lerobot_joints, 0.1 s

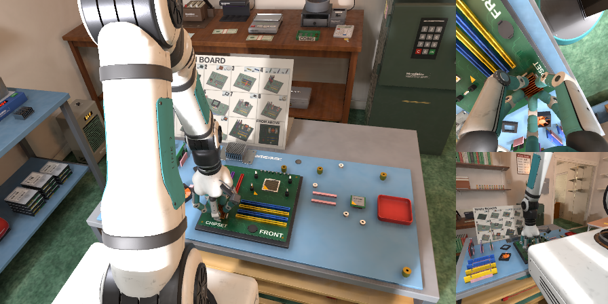R joints -12 25 131 0 24 -78, 441 80 68, 0 0 -100, 0 100 0, 26, tips 0 -23 144, 21 -7 144, 11 17 143, -11 17 143, -22 -7 145. Torso joints 751. Base. Camera -115 -197 792, 70 28 -65, 29 -95 -10
{"j1.pos": -11.8, "j2.pos": 25.1, "j3.pos": 130.5, "j4.pos": -0.4, "j5.pos": 24.3, "j6.pos": -77.7, "grip.pos": 17, "thumb_x.pos": 0.0, "thumb_y.pos": -22.9, "thumb_z.pos": 144.3, "index_x.pos": 21.1, "index_y.pos": -6.9, "index_z.pos": 144.5, "middle_x.pos": 10.5, "middle_y.pos": 17.2, "middle_z.pos": 143.3, "ring_x.pos": -10.8, "ring_y.pos": 17.5, "ring_z.pos": 143.3, "little_x.pos": -21.8, "little_y.pos": -6.9, "little_z.pos": 144.9, "t1.pos": 751.3, "forward.pos": 0.0, "left.pos": 0.0, "turn_left.pos": 0.0}

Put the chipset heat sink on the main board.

{"j1.pos": -11.7, "j2.pos": 25.4, "j3.pos": 130.5, "j4.pos": 0.2, "j5.pos": 23.8, "j6.pos": -78.3, "grip.pos": 8, "thumb_x.pos": 0.0, "thumb_y.pos": -19.0, "thumb_z.pos": 142.4, "index_x.pos": 13.1, "index_y.pos": -4.0, "index_z.pos": 140.5, "middle_x.pos": 8.4, "middle_y.pos": 11.2, "middle_z.pos": 140.2, "ring_x.pos": -8.4, "ring_y.pos": 12.4, "ring_z.pos": 140.4, "little_x.pos": -12.9, "little_y.pos": -4.0, "little_z.pos": 140.8, "t1.pos": 751.4, "forward.pos": 0.0, "left.pos": 0.0, "turn_left.pos": 0.0}
